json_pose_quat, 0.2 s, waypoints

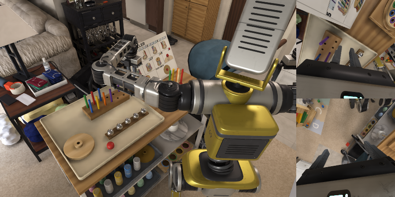R 298 -358 294, 0 0 -100, 0 100 0, 110. L 463 404 191, 0 -1 -100, -45 -89 1, 25. Base. Camera -483 281 858, 74 2 -67, 3 -100 0
{"right": {"position": [0.298, -0.358, 0.294], "rotation": [0.000, 0.000, -1.000, 0.000], "gripper": 0.110}, "left": {"position": [0.463, 0.404, 0.191], "rotation": [0.003, 0.972, -0.234, 0.000], "gripper": 0.025}, "base": [0.000, 0.000, 0.000]}

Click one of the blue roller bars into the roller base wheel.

{"left": {"position": [0.445, 0.451, 0.190], "rotation": [-0.002, 0.974, -0.226, -0.001]}}
